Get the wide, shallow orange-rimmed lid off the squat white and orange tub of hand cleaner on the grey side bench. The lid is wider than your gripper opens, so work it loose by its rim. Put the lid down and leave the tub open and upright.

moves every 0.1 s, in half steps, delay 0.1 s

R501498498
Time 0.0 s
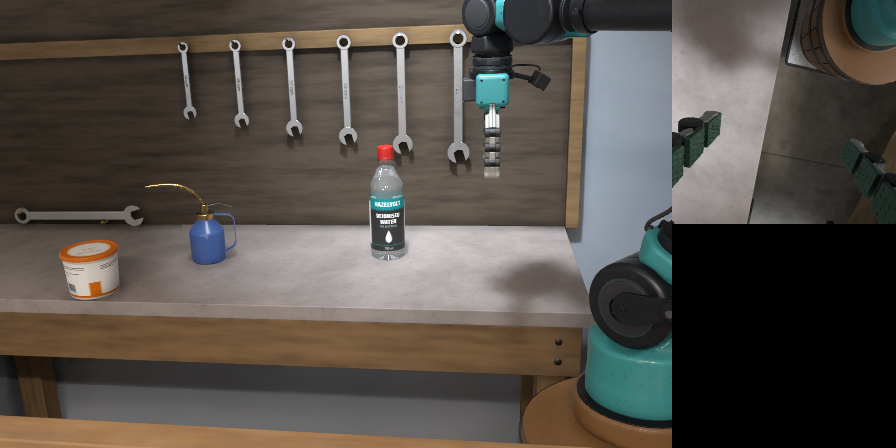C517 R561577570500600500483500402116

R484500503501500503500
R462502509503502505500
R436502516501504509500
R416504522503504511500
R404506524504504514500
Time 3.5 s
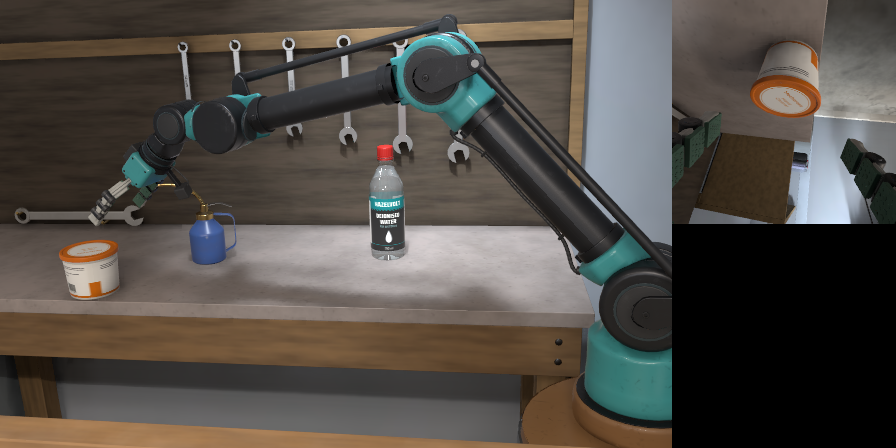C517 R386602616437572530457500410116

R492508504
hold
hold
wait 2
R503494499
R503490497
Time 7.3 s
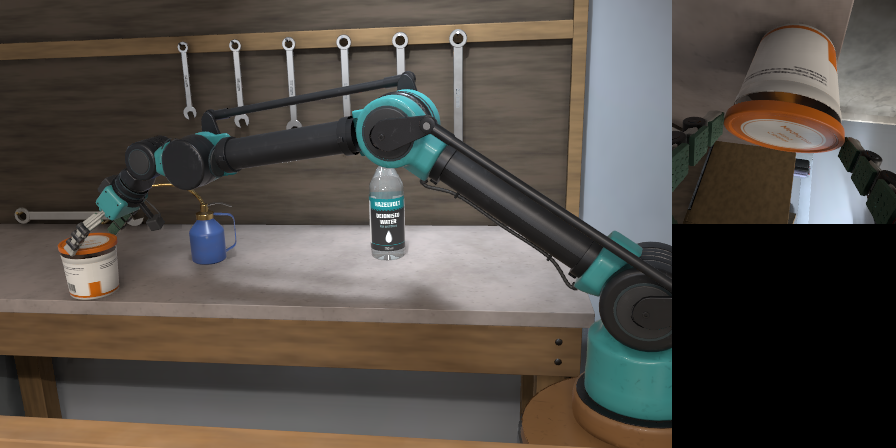C517 R370617623436571530457500410113

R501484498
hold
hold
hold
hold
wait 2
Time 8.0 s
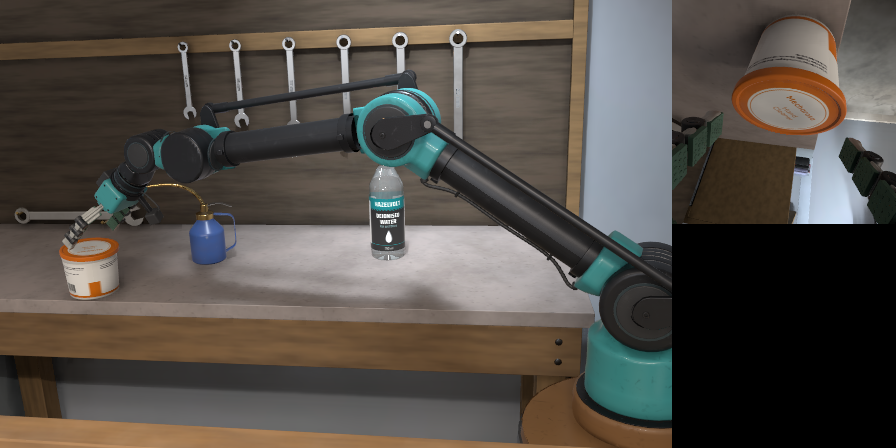C517 R370614623436571530457500410114

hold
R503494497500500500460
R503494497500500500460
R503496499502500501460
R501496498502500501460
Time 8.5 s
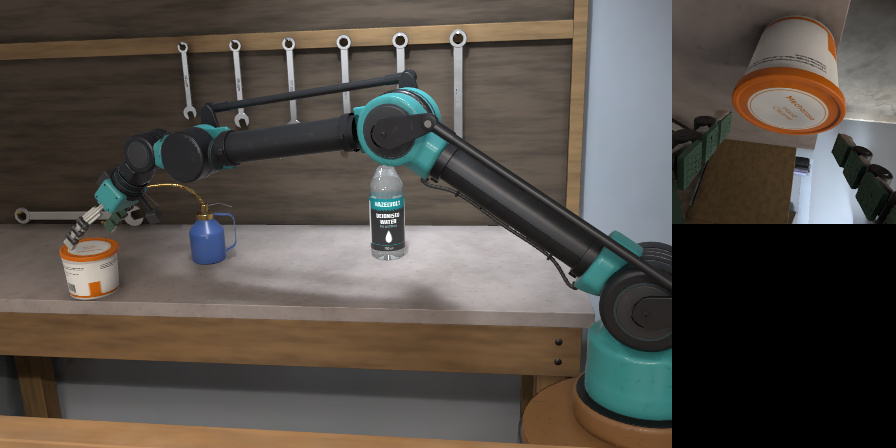C517 R370614623436571530457500410102

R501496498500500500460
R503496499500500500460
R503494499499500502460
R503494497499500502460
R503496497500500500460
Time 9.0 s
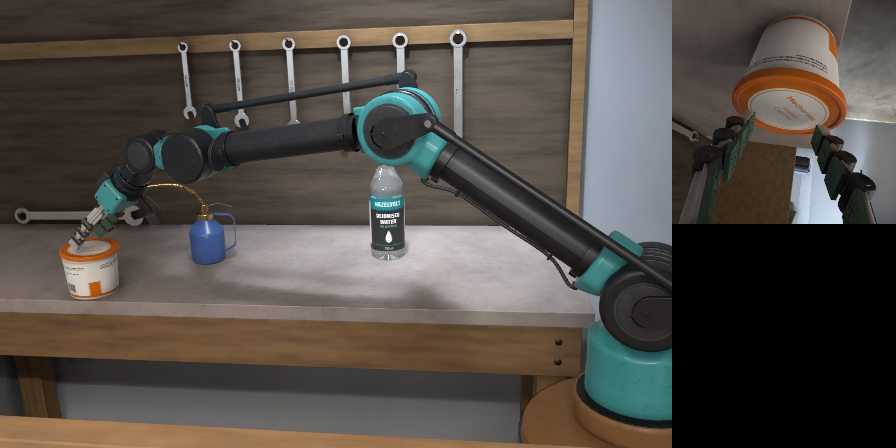C517 R370614623436571530457500410062

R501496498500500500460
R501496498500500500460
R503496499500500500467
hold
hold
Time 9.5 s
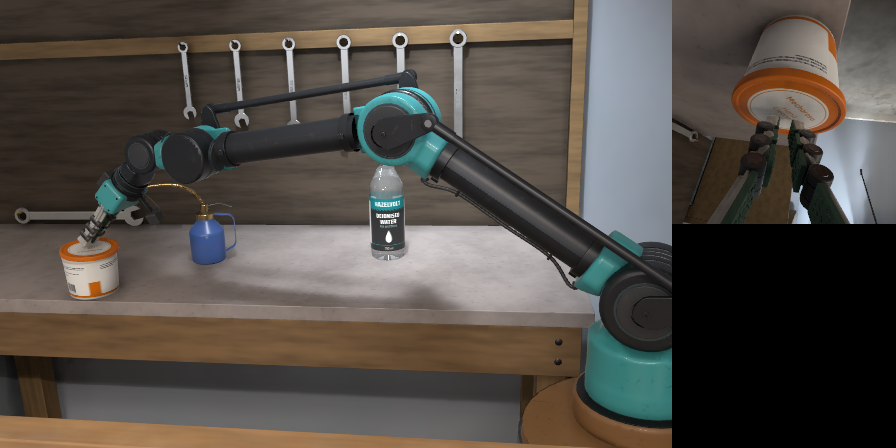C517 R370614623436571530457500410005

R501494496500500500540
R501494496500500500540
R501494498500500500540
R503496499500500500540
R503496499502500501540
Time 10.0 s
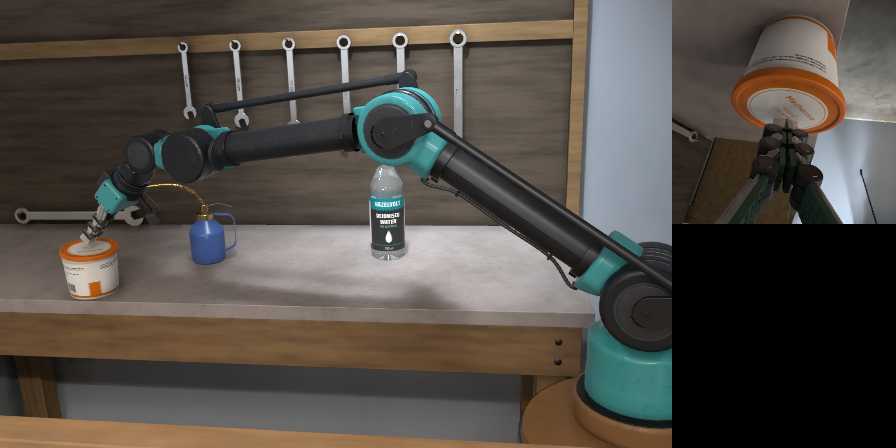C517 R370614623436571530457500410000

R503494499502500501540
R501494496500500500540
R501496498500500500540
R503496499500500500540
R503496499500500500540
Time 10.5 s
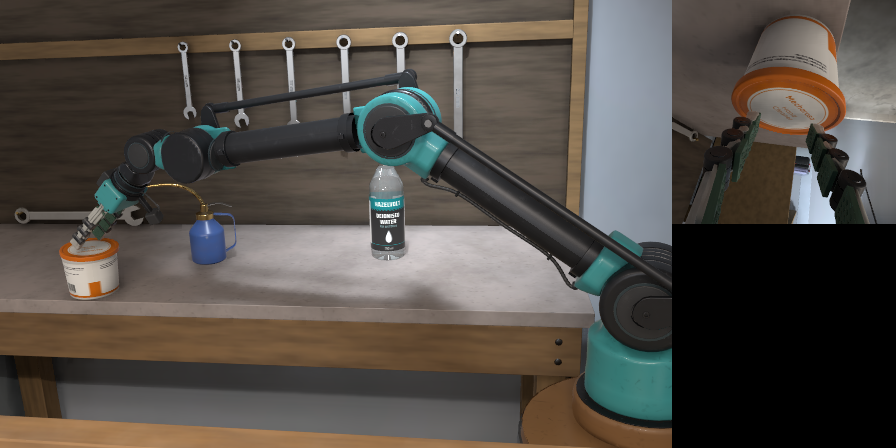C517 R370614623436571530457500410059

R503494499500500500540
R501496496500500500529
hold
hold
R503498499
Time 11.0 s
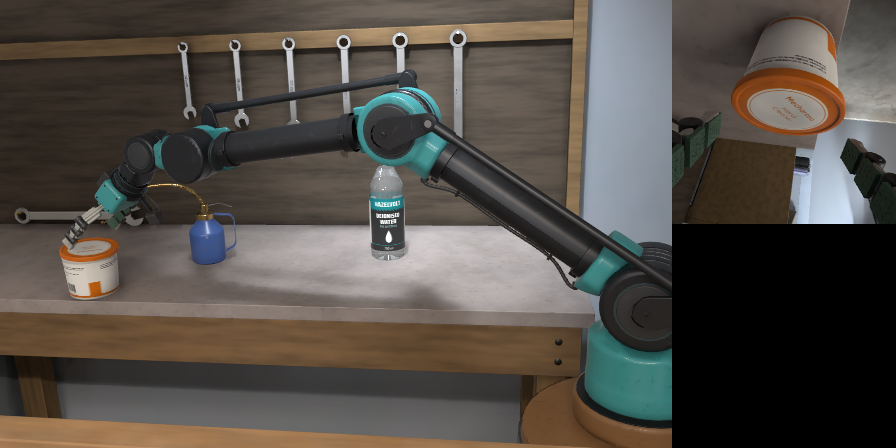C517 R370614623436571530457500410116

R503508499
R505518497
R506520495
R503514497
R503510497
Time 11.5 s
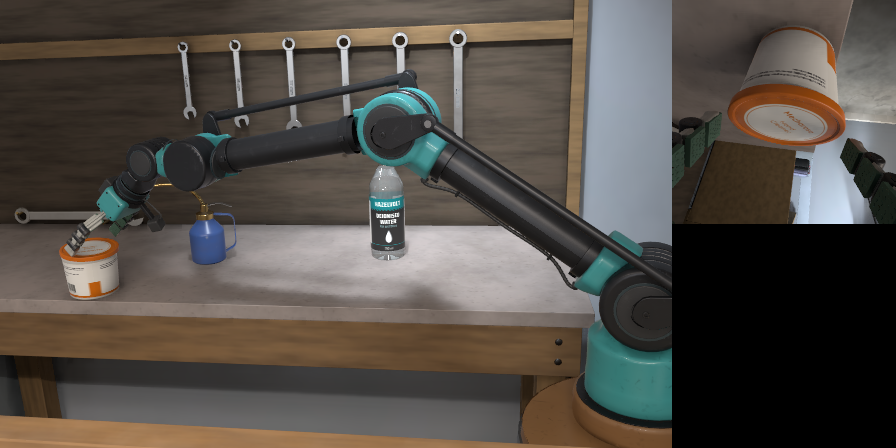C517 R370618623436571530457500410116

R503506497
hold
hold
hold
R501496498500500500460
R501496498500500500460
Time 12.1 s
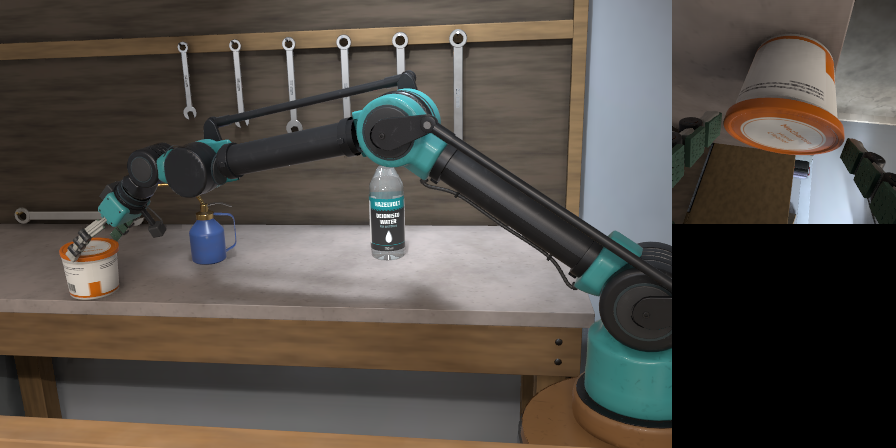C517 R371621622436571530457500410116

R503494499500500500460
hold
R503496499502500501460
R501496498502500501490
R501496498500500500490
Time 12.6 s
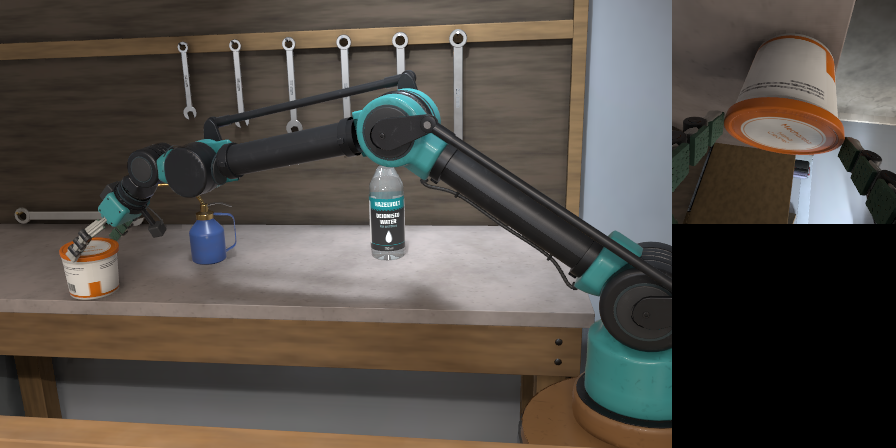C517 R371620623436571530457500410112

R503496499500500500490
hold
R501492498
R501486498
R503482497
R503478497
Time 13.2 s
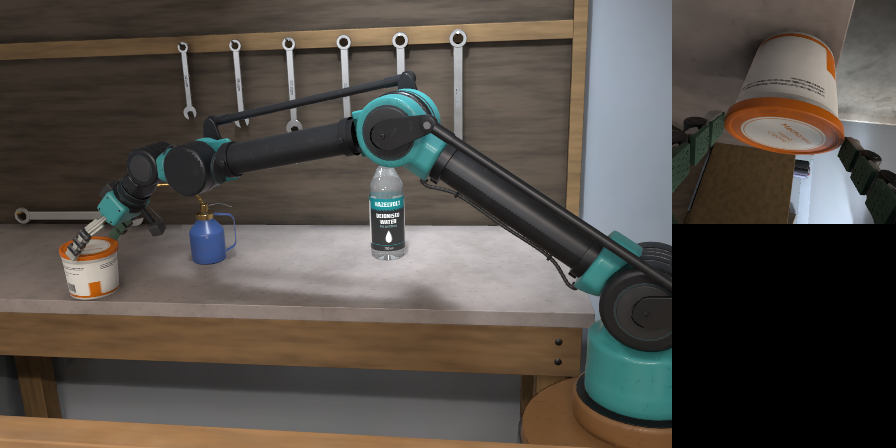C517 R370620623436571530457500410112

R501476498
R501474498
R503474499
R503478497
R501486498
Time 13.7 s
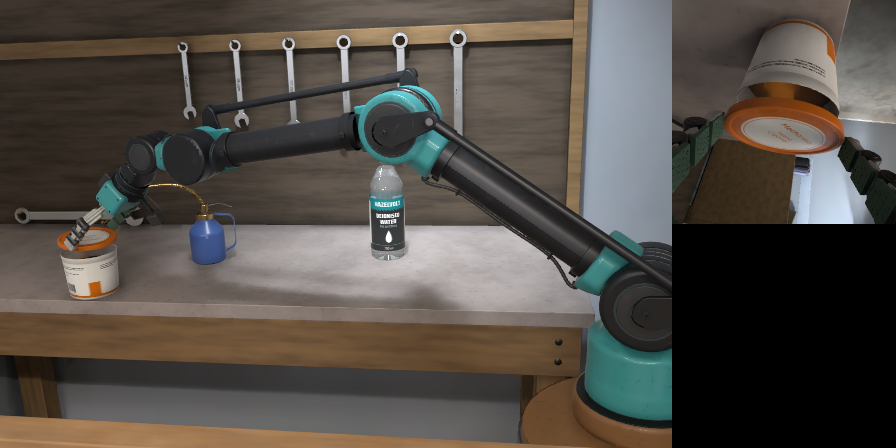C517 R371614623436571530457500410112

R501492498
hold
hold
R525496500
R552496502498500499500
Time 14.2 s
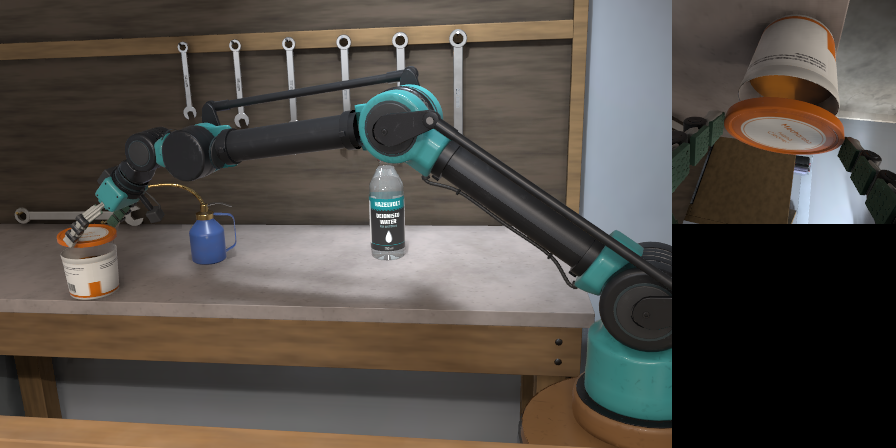C517 R371613623436571530457500410112

R572494506499500497500
R582496507497500495500
R586496506
R589498505497500495500
R588504507
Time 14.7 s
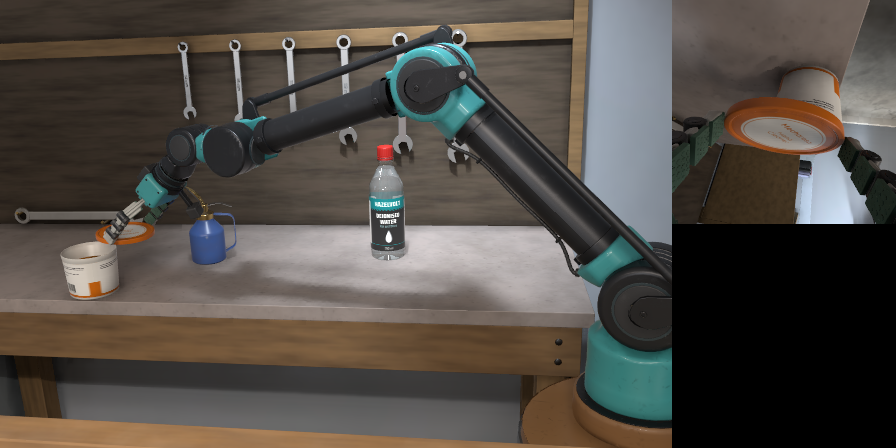C517 R392613624437572529458500409112

R584514506499500496500
R568536505497500495500
R549556503497500495500
R527564500
R511564499
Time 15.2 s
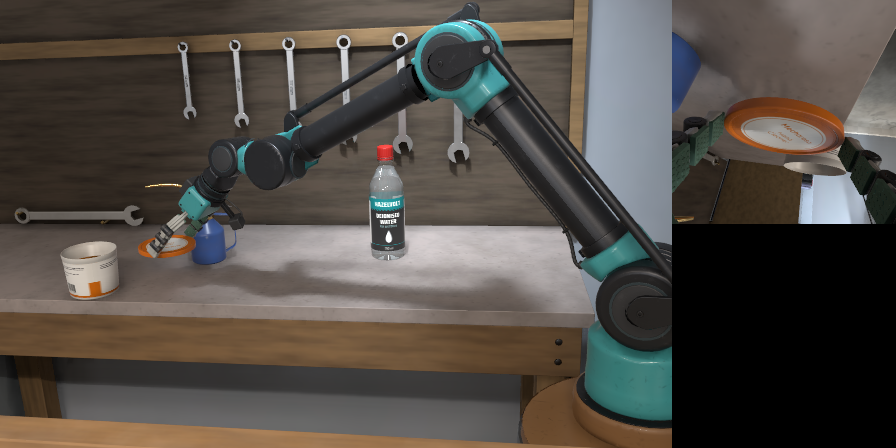C517 R410624626439574528458500409112

R503558499
R503548499
R503538499
R501530498
R501520496
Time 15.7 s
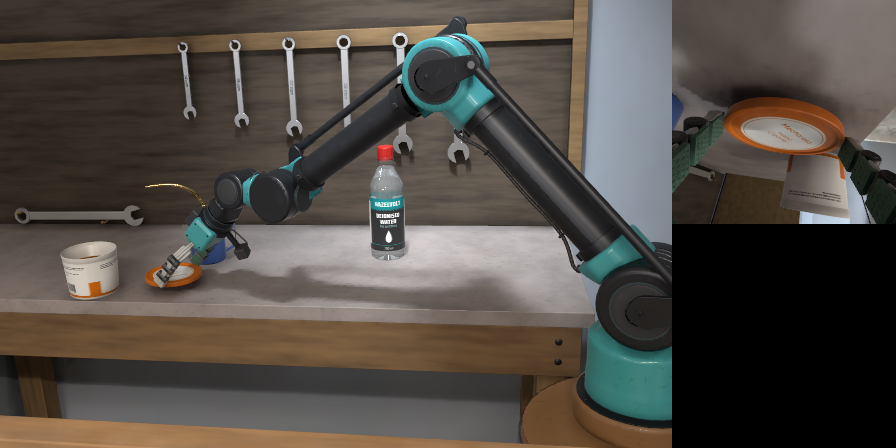C517 R411639626440575528458500409112

R501512496
R501504498
hold
hold
R503496499500500500514
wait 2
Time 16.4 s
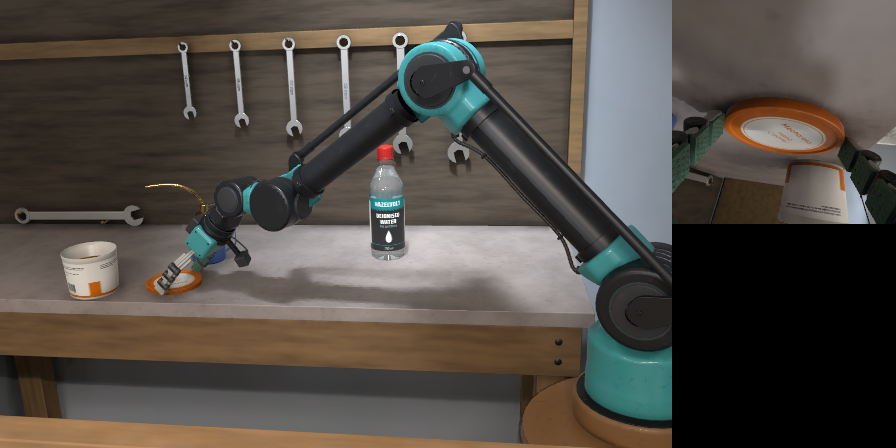C517 R411642626440575528458500409112

hold
hold
hold
R501492496
R508482494
R518470491
